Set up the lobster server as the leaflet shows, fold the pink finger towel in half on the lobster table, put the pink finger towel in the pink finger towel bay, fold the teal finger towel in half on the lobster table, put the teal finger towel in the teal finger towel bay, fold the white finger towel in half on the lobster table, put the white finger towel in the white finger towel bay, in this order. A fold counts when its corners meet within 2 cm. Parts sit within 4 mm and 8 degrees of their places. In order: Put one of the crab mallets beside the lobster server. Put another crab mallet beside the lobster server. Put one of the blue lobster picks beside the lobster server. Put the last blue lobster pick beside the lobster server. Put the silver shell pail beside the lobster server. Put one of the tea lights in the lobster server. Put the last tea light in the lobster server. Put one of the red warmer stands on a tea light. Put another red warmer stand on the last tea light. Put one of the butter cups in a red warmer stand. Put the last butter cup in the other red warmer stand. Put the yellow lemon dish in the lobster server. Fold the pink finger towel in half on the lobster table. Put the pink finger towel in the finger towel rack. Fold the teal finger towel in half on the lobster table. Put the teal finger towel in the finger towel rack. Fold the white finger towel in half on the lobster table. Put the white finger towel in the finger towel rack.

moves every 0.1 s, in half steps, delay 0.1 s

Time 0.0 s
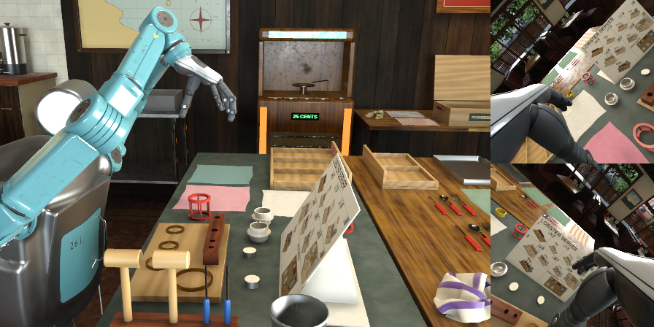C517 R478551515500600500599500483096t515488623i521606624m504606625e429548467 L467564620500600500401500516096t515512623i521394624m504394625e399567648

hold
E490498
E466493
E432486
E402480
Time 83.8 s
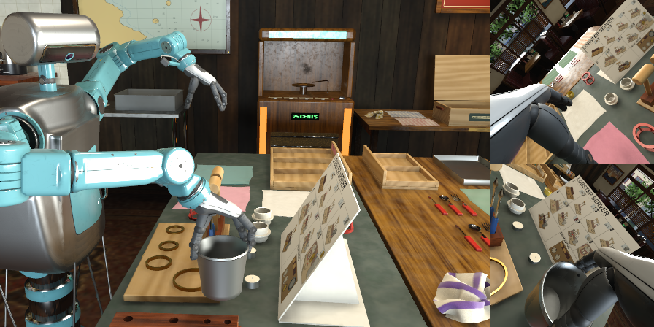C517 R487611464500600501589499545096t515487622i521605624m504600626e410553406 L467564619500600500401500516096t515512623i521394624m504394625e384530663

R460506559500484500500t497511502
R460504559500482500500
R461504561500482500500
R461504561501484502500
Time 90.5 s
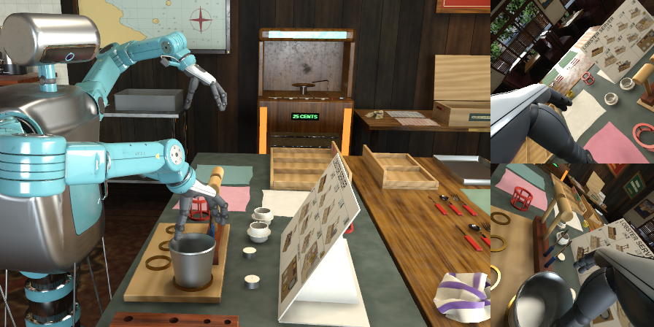C517 R477613491500600501565500576096t515486622i521606624m504606625e423552414 L467564619500600500401500516096t515512623i521394624m504394625e384530663

R552498502500468500500t500511502i500489502m500490501e529498524
R552498502499468498500t500510501i500490500m500488500
R552496502499466498500t500506500i500489500m500488500
R552500502500466500500t500507500i500490500m500490500
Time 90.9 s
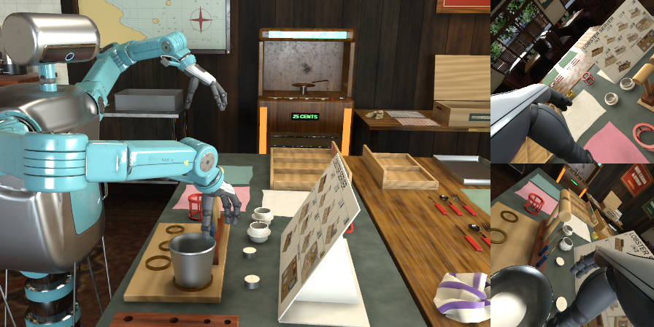C517 R488612492499600500545500589078t515498624i521591626m504591625e430553419 L467564619500600500401500516096t515512623i521394624m504394625e384530663

R553504503500466500500t500507500i500496500m500495500
R553522503499468498500i500498500m500497500
R551544504499470498500t500505500m500499500
R542566504499478498500t500502500
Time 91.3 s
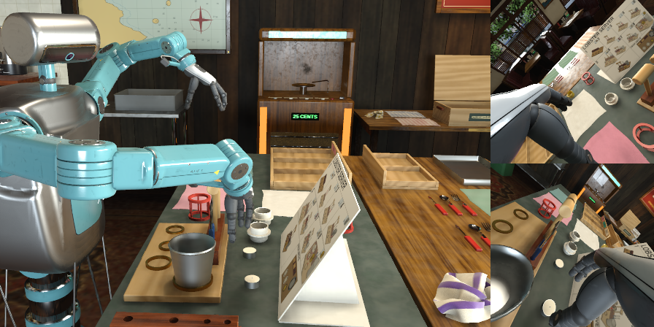C517 R499617492499600500523500597066t515505624i521586626m504586625e439560429 L467564619500600500401500516096t515512623i521394624m504394625e384530663

R529576504499488498500t500508500i500495500m500497500e522540536
R516574501t500502500i501500500m500499500e515534526
R510568502499498498500t500508500i500496500m500498500e510534520
R508556503t500499500i500502500m500501500
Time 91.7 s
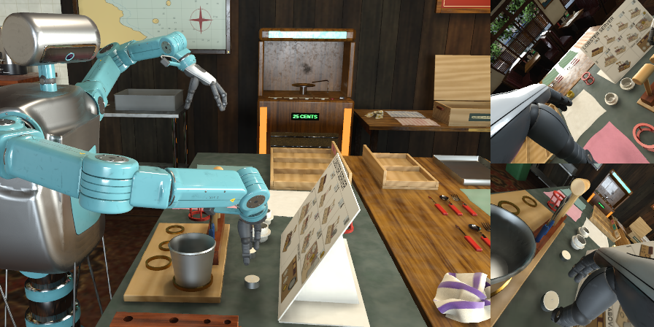C517 R504632493500600500517500599059t515510624i521584626m504584625e442568436 L467564619500600500401500516096t515512623i521394624m504394625e384530663

R506546504
R505532502
R503524501m500501500
R502512499
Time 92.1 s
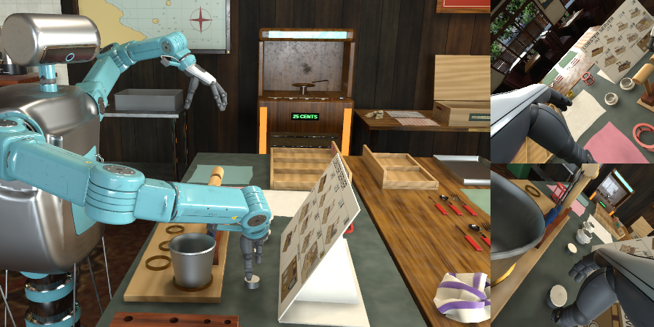C517 R505640493500600500517500599061t515509624i521585626m504585625e443573438 L467564619500600500401500516096t515512623i521394624m504394625e384530663

R500506500
hold
hold
hold
R500506500t500505500i500496500m500495500
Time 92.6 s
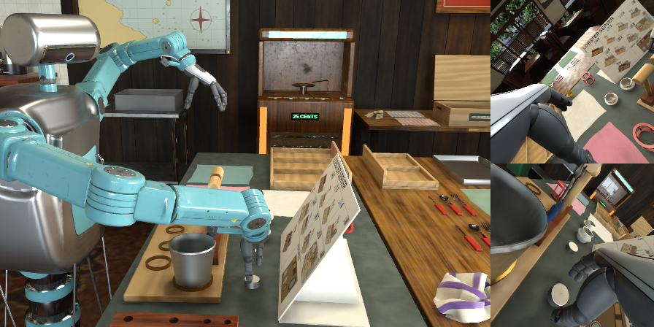C517 R505641493500600500517500599061t515509624i521585626m504585625e443574439 L467564619500600500401500516096t515512623i521394624m504394625e384530663

R500514500
R499522503t500504500i500496500
R499526503t500505500
R501524502t500501500
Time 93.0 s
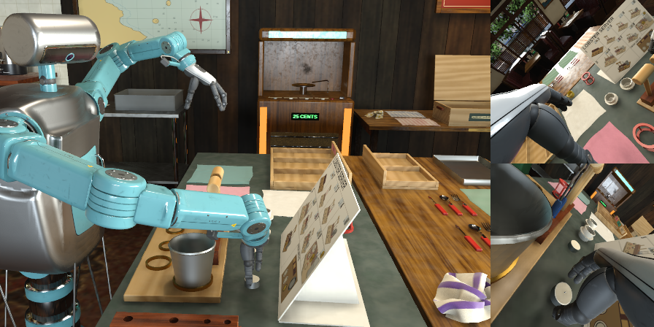C517 R505645494500600500517500599052t515514624i521581626m504581625e443576440 L467564619500600500401500516096t515512623i521394624m504394625e384530663

R501518502t500499500
R501508502t500498500
hold
hold
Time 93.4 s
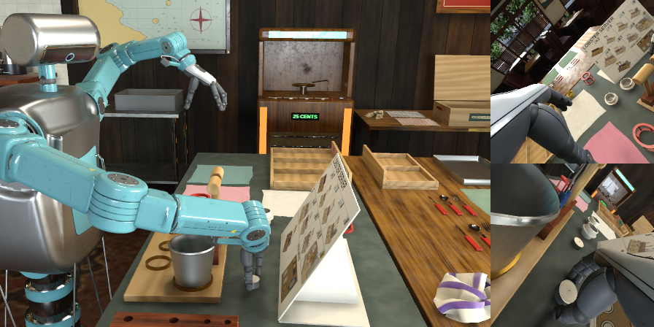C517 R505647494500600500517500599052t515513624i521581626m504580625e443578441 L467564619500600500401500516096t515512623i521394624m504394625e384530663

Rt500505500i500495500m500495500
hold
Rt500505500i500495500m500495500
Rt500504500i500494500m500495500
Rt500504500i500494500m500495500
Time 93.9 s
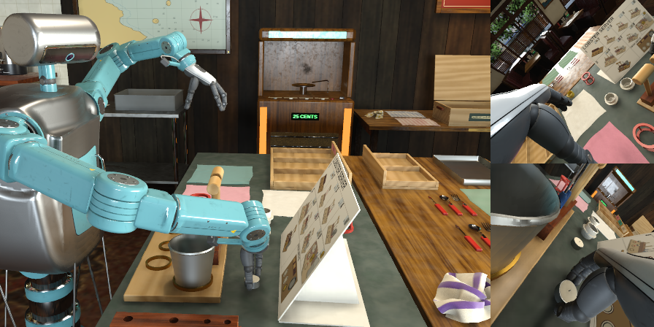C517 R505647494500600500517500599040t515519624i521574626m504574625e443577441 L467564619500600500401500516096t515512623i521394624m504394625e384530663

Rt500504500i500494500m500495500
Rt500504500i500494500m500495500
Rt500499500i500499500m500495500
Rt500501500i500497500m500499500
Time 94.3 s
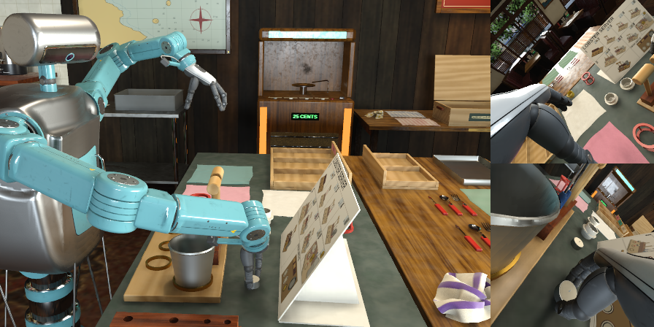C517 R505647494500600500517500599034t515520625i521570626m504568626e443577441 L467564619500600500401500516096t515512623i521394624m504394625e384530663

Rt500506499i500495499
Rt501512498i500493498m500499499
Rt501511498
Ri500493498m500497499
hold
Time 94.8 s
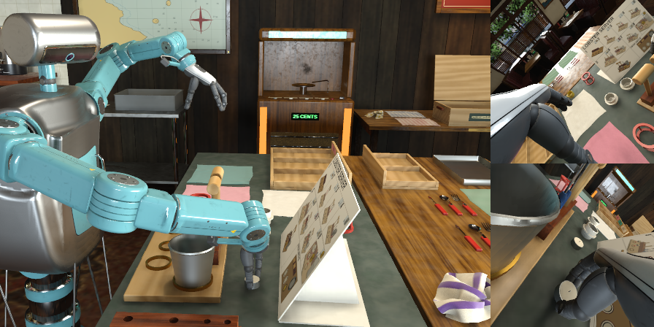C517 R505647494500600500517500599032t515522624i521569626m504569625e443577441 L467564619500600500401500516096t515512623i521394624m504394625e384530663

R500488500
R499474498
R500458496e498470487
R500446496
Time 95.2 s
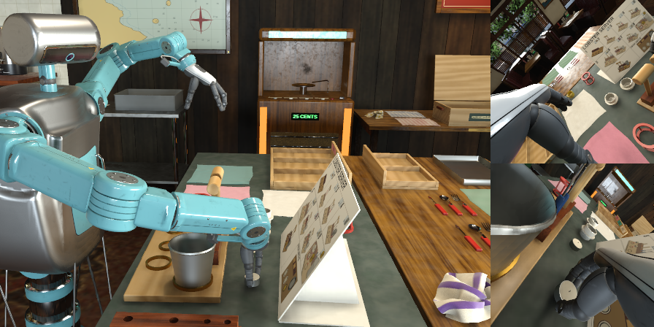C517 R505644494500600500517500599032t515522624i522569625m504569625e443574439 L467564619500600500401500516096t515512623i521394624m504394625e384530663

R499430494
R499420494
R498414492
R497414493e495452485
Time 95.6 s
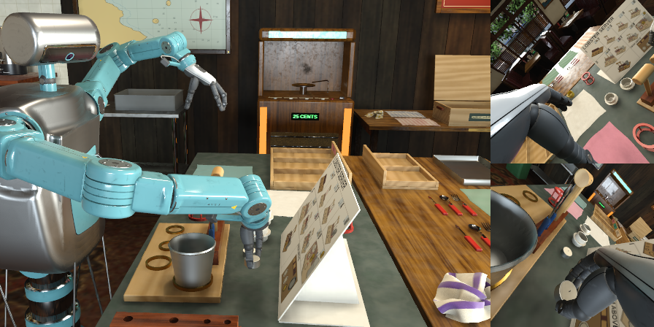C517 R505628492500600500517500599032t515522624i522569625m504569625e442566435 L467564619500600500401500516096t515512623i521394624m504394625e384530663

R486414494e490450480
R471420496501502502500e482454471
R450436502
R432454506501504502500t501511498i499492498m500497499
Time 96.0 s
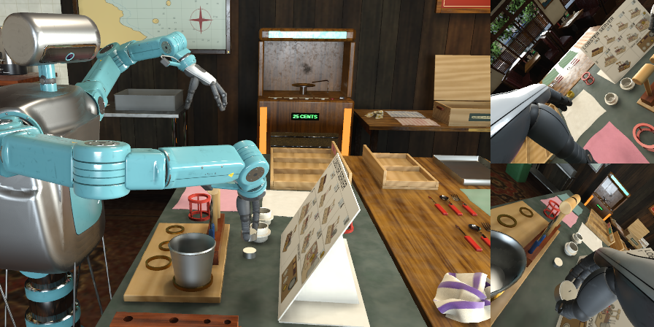C517 R500611491500600500518500598032t515522624i522569625m504569625e438556429 L467564619500600500401500516096t515512623i521394624m504394625e384530663

R421472511501504502500t501512498i499491498m500496499
R416486514500504500500t502513498
R414494515500504500500e459480460
R413496513501504502500i499491498
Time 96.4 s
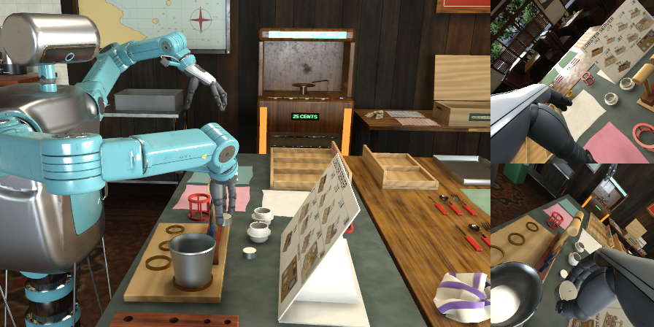C517 R483606494501600500521500598031t515522625i521568625m504568625e429552419 L467564619500600500401500516096t515512623i521394624m504394625e384530663

R414496515501504502500t501513497
R414498519499504503500
R419502530501504502500
R430510543
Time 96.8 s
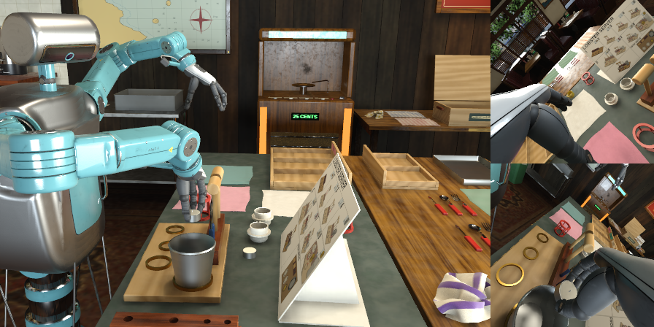C517 R465605498500600500524500597031t516522624i521569626m504568625e423550414 L467564619500600500401500516096t515512623i521394624m504394625e384530663

R446518559501502502500e524486522
R461526572
R477532580
R486534582
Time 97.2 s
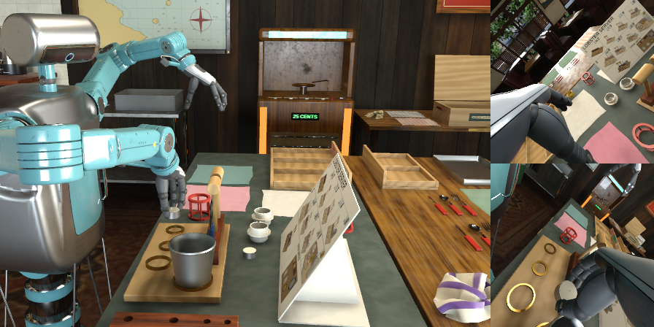C517 R454610511499600500525500597031t516522624i521569626m504568625e431548422 L467564619500600500401500516096t515512623i521394624m504394625e384530663

R490534580
R492534579
R492534579e549516574
R490534580e545518578
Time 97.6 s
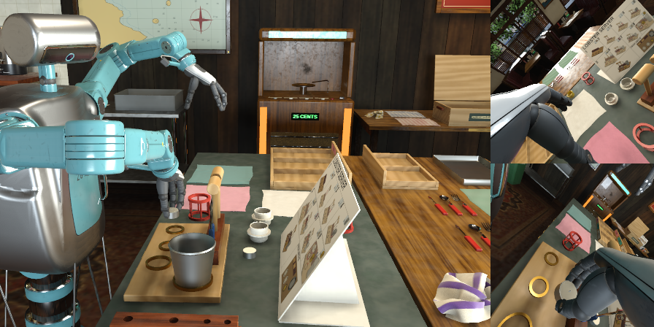C517 R452617528499600500525501597031t516522624i521569626m504568625e443551437 L467564619500600500401500516096t515512623i521394624m504394625e384530663

R490534580
R492536579
R493540577
R490544571t500513498
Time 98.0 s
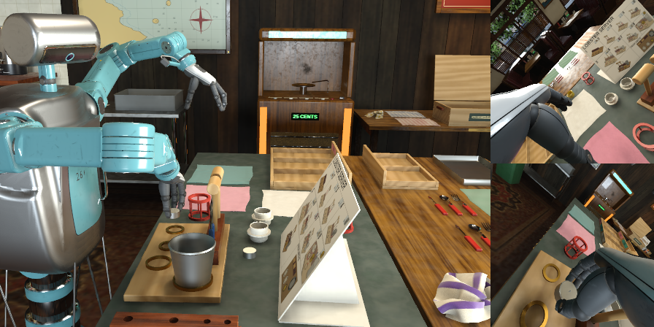C517 R450625545499600500525500597031t516522624i521569626m504568625e450558454 L467564619500600500401500516096t515512623i521394624m504394625e384530663

R492546562
R495546549
R495544536e504532540
R497540526
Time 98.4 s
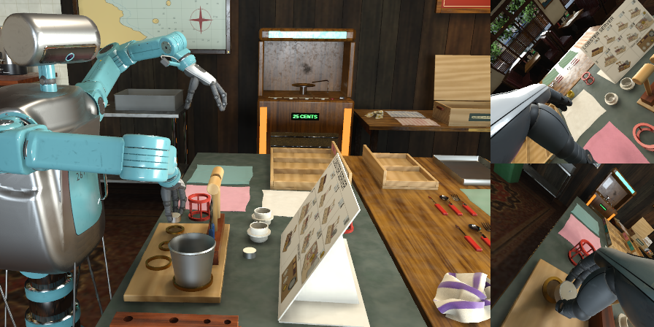C517 R449634557499600500525500597031t515522625i521568626m504568625e452566466 L467564619500600500401500516096t515512623i521394624m504394625e384530663

R498530519
R497520512
R498510505
hold
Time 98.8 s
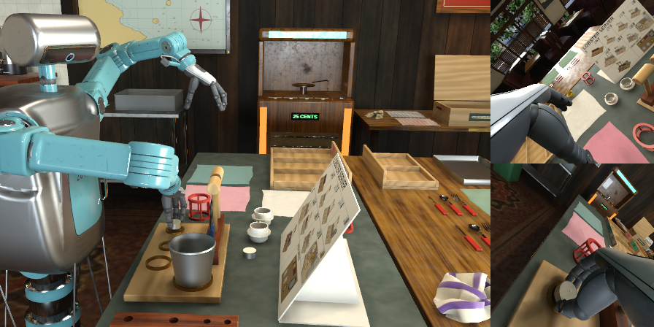C517 R448640561499600500525500597031t515522625i521568626m504568625e452570469 L467564619500600500401500516096t515512623i521394624m504394625e384530663

R500500500
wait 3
R502500499
hold
R501500497
R501500497
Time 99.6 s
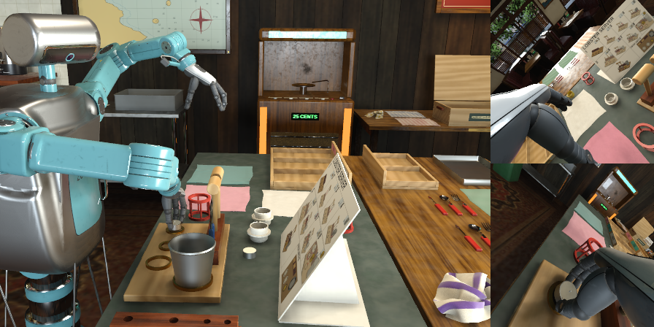C517 R448640561499600500525500597031t515522625i521568626m504568625e452570469 L467564619500600500401500516096t515512623i521394624m504394625e384530663

hold
R500502500
R500504500
R500504500
R500504500
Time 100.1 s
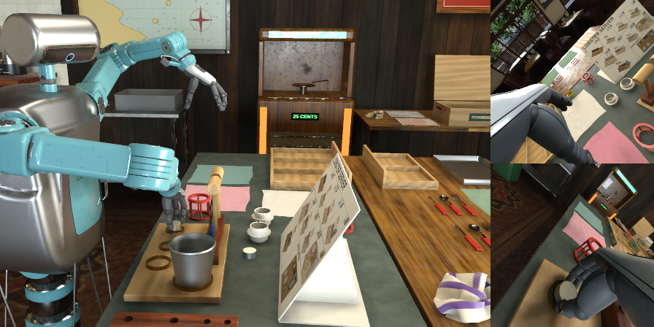C517 R448641561499600500525500597031t515522625i521568626m504568625e452570469 L467564619500600500401500516096t515512623i521394624m504394625e384530663

R500504500
R500504500
R500504500
hold
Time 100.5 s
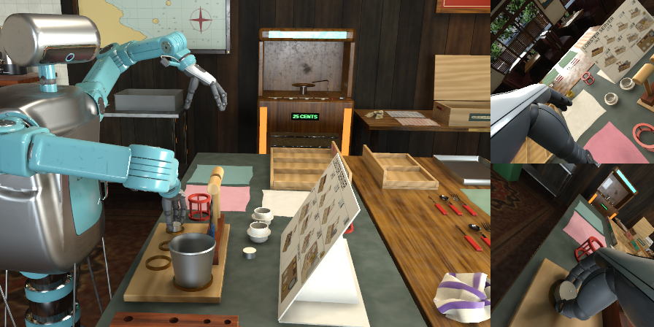C517 R448642561499600500525500597031t515522625i521568626m504568625e452571469 L467564619500600500401500516096t515512623i521394624m504394625e384530663

R500504500
R500504500
R500504500
R500504500
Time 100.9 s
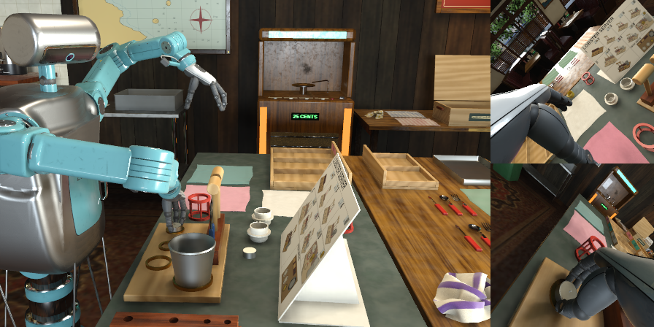C517 R448642561499600500525500597031t515522625i521568626m504568625e452571469 L467564619500600500401500516096t515512623i521394624m504394625e384530663

R500500500
hold
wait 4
Rt500512497
Rt500506499i500496499m500498499
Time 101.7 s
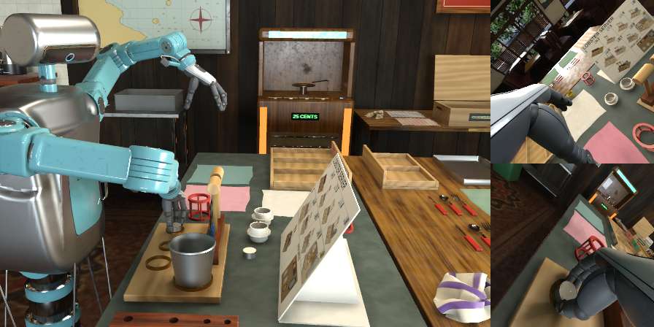C517 R448642561499600500525500597031t515522625i521568626m504568625e452571469 L467564619500600500401500516096t515512623i521394624m504394625e384530663

Rt501500500i500501500m500501500
Rt500499500
Rt500499500i500502500m500502500
Rt500498500i500502500m500502500
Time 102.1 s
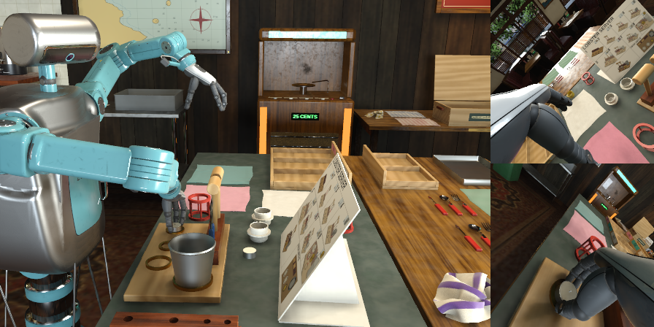C517 R448642561499600500525500597035t515520625i521570626m504570625e452571469 L467564619500600500401500516096t515512623i521394624m504394625e384530663

Rt500497500i500503500m500503500
Rt500492500i500509500m500509500
Rt500492500i500510500m500510500
hold
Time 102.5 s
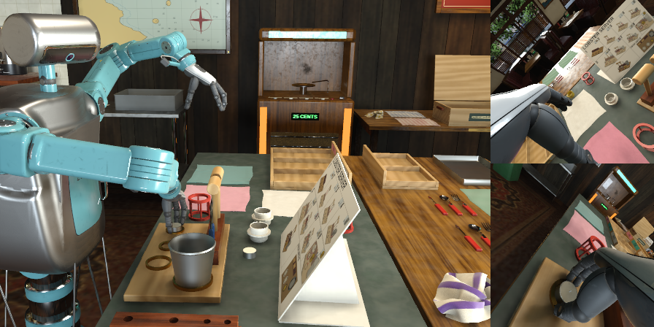C517 R448642561499600500525500597049t515514625i521578626m504578625e452571469 L467564619500600500401500516096t515512623i521394624m504394625e384530663

Rt500498500
hold
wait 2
R500492500
R499484498
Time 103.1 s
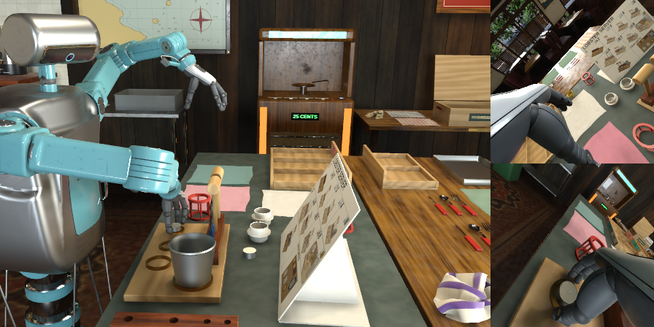C517 R448642561499600500525500597055t515511625i521581626m504581625e452571469 L467564619500600500401500516096t515512623i521394624m504394625e384530663

R501472497
R502458499
R505442496
R507430488500498500500
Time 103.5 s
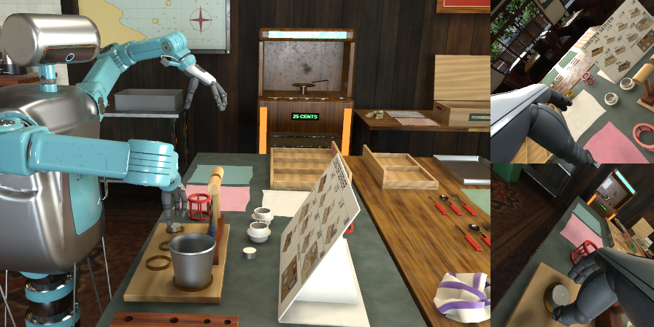C517 R449633560499600500525500597055t515511625i521581626m504581625e452565467 L467564619500600500401500516096t515512623i521394624m504394625e384530663

R510420480500496500500
R515416475500494500500e493430472
R517416472498492501500e490432469
R518416469498492501500
